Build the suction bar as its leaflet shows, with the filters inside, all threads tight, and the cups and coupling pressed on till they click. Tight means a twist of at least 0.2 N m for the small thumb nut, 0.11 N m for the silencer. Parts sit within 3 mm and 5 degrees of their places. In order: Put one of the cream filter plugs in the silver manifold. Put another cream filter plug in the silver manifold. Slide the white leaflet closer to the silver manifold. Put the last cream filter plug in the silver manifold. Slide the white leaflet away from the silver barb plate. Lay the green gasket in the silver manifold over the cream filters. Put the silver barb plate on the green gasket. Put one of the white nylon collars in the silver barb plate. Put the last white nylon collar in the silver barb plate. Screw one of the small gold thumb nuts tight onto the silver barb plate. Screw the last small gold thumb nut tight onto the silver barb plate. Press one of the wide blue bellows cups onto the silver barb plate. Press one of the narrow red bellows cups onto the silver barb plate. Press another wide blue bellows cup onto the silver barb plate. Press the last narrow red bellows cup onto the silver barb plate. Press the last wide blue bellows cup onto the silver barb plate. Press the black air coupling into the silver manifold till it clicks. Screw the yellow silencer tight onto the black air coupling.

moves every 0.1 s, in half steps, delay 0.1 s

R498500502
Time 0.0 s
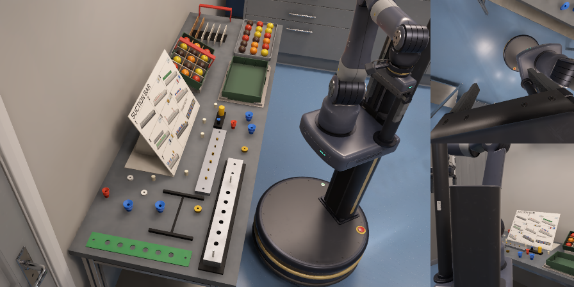C545 R632701495500600501456500590110e632649579

B501501496
B504503487
B508505475
B512507463
B515509451
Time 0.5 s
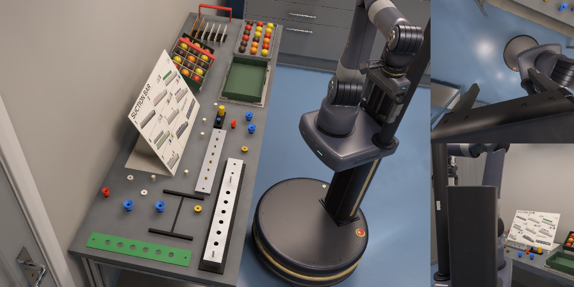C545 R626701494500600500461500592110e631649578

B518511441
B521512434
B523513428
B524513426
B524513425
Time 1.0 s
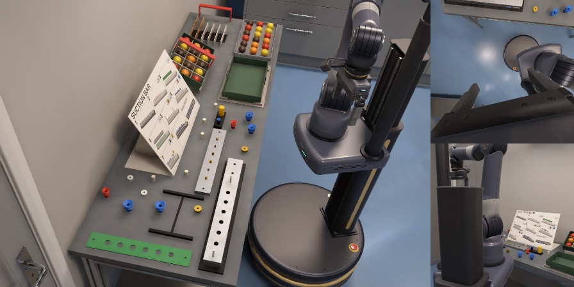C545 R599701491500600501484499599110e625649572

B523513426
B522513430
R500498502 B520512437
B518510444
B514508453
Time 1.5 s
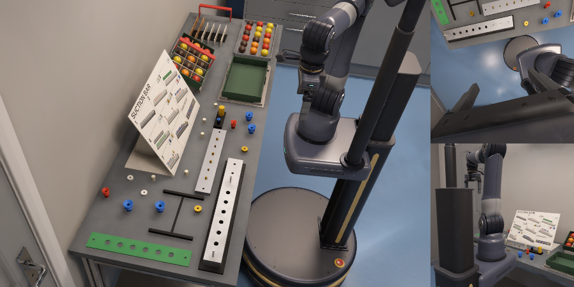C545 R570701495501600500511499599110e616649567

B510506466
B507505478
B503502490
hold
hold
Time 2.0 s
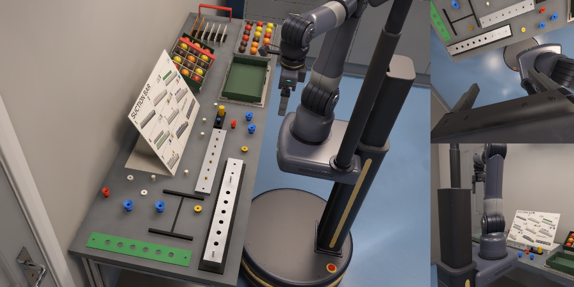C545 R560701499501600500520499598110e611649565

hold
hold
R475506508500500500460
R448516515500500500460
R430540515500500500460
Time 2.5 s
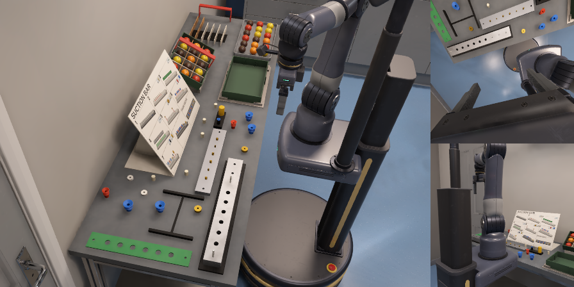C545 R557702500501600500520499598101e611649565

R428564516500500500460
R428578518500500500460
R426580518500500502460
R428580518500500502464
R432582517
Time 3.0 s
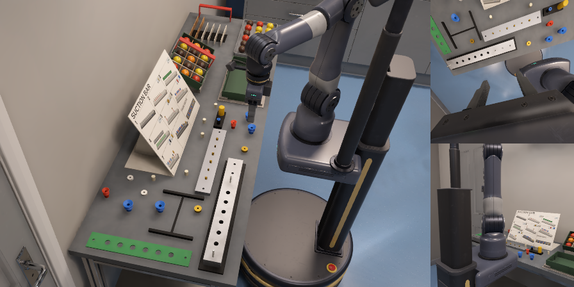C545 R537720504501600500520499598056e603649556

R432584517
R434586517
R436584516
R436586516
R435586514498498502500
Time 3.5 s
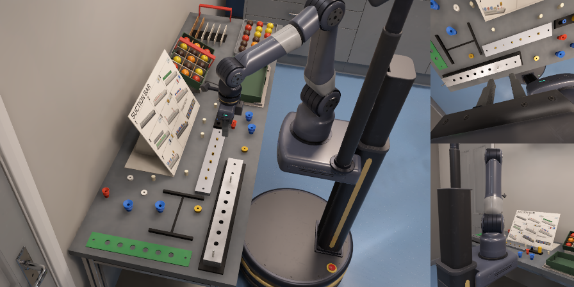C545 R518743508501600500520499598034e587651547

R437586514
R438588516
R440590516
R441590514
R441592512
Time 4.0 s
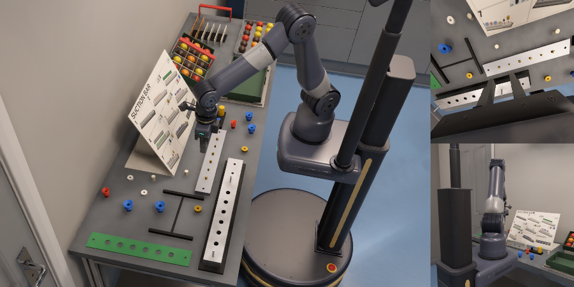C545 R501768512501600500519500598034e566659541

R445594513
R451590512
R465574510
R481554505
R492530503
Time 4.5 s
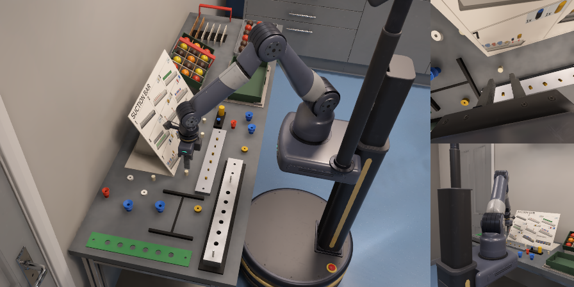C545 R489791514501600500519500598034e547673537

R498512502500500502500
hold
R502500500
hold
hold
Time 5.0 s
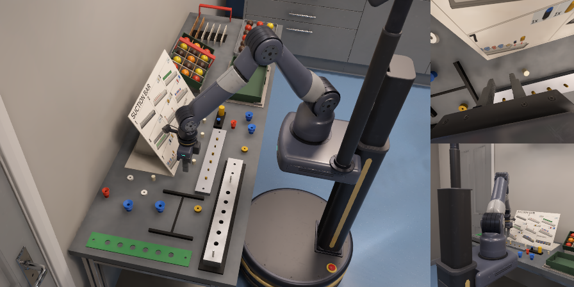C545 R488794514500600500519500598034e544676536

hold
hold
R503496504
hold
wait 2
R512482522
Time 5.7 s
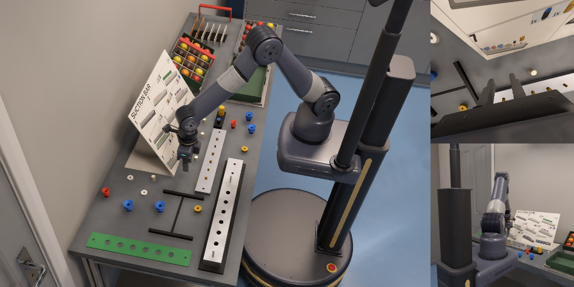C545 R488794515500600500519500598034e544676536

R522470547
R531478568
R536498575
R531512564
R521518541
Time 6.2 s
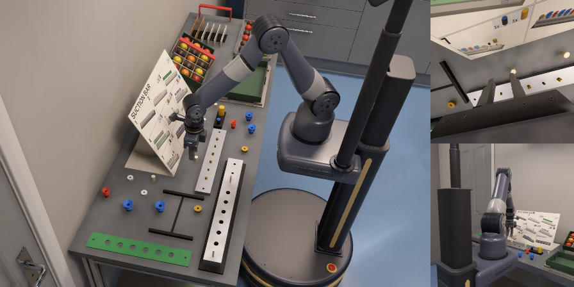C545 R494790528500600500519500598034e549670543

R511516518
R505510507
hold
hold
hold
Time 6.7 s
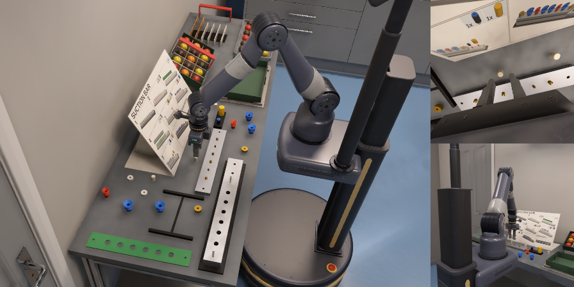C545 R496794533500600500519500598034e549670546

R498518498
R495536497
R496536499
R500526500
R502514502
R502506502
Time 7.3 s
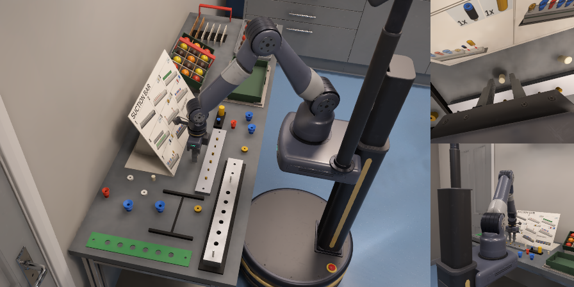C545 R495801533500600500519500598034e544674544

hold
hold
hold
R502498500500500500473
hold
hold
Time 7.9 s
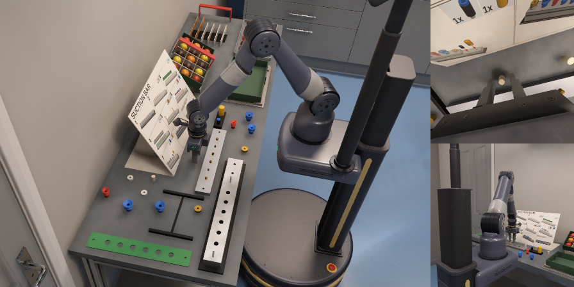C545 R495802532500600500519500598031e543674544

R500500502
hold
hold
R504488497
R504468487
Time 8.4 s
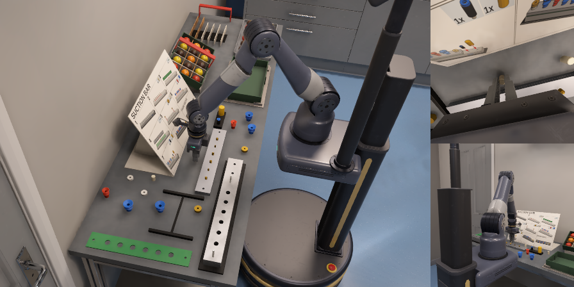C545 R495802532500600500519500598013e543675544

R508454464
R513452431
R518458410
R519466404
R520470399
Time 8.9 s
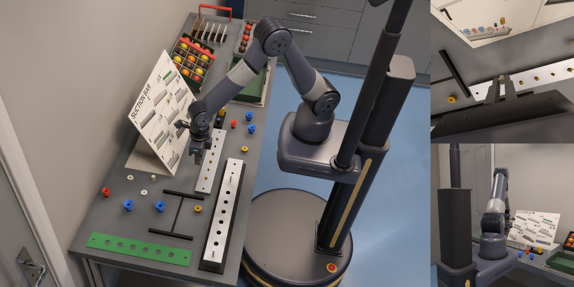C545 R498791516500600501519499598013e550670538

R518474400
R518480400
R520482398
R520484398
R520486398
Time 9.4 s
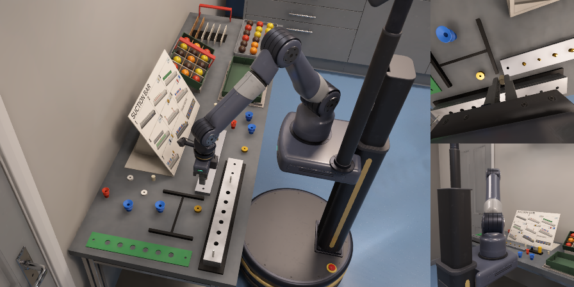C545 R503785488500600501519499598013e555671526

R520490398
R518490398
R520494398
R520498398
R518502398
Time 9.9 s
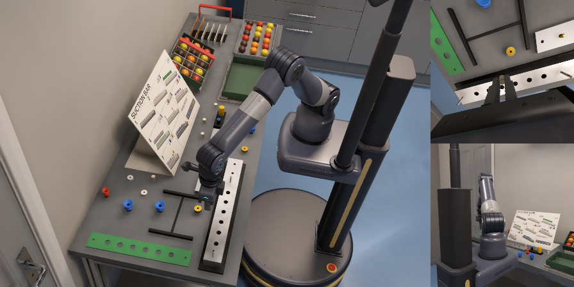C545 R508783459500600501519499598013e558677512

R518510396
R516518412
R513524441
R507520468
R504512487
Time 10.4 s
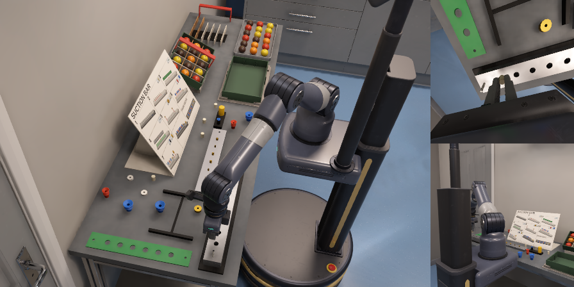C545 R512787437500600501519499598013e558690498

R502506498498500500500
hold
hold
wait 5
R510502500
R516504499
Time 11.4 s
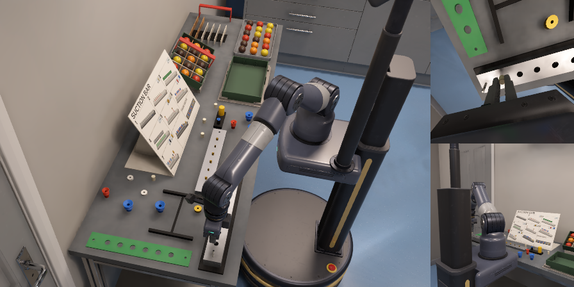C545 R512789436500600500519500598013e558692497

R514510500
R508514501
R504516501
R502514502
R502514502
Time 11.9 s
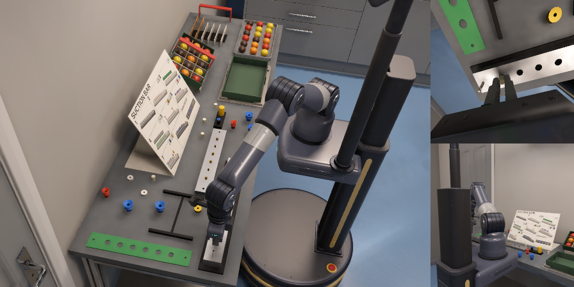C545 R515792435500600500519500598013e558692496

R502512502
R502508502
R500502502
hold
hold
R500502502500500500521
